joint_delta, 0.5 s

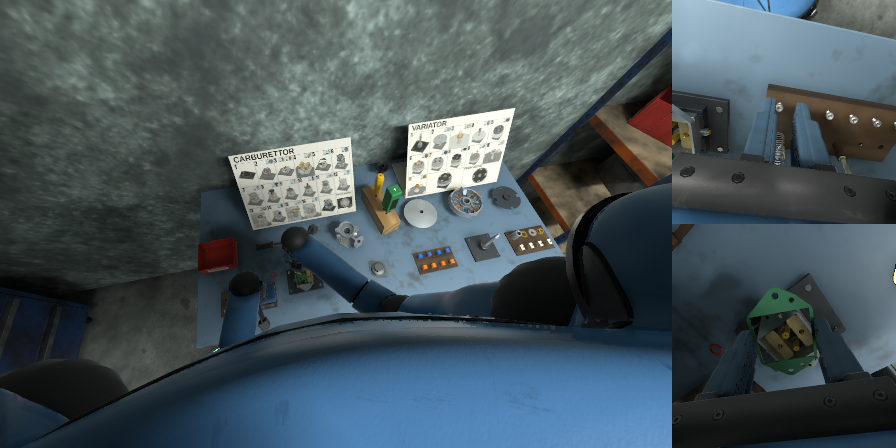R joints -40 7 84 0 -90 -114, 388 39 76, 1 0 -100, -45 -90 -1, 59. L joints -11 -22 109 0 -88 12, 294 176 65, 0 0 -100, -1 100 0, 19. Torso joints 845. Base. Camera 93 -12 931, 45 -9 -89, -20 -98 0

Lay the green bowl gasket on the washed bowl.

R475489503498505320494 B500500500
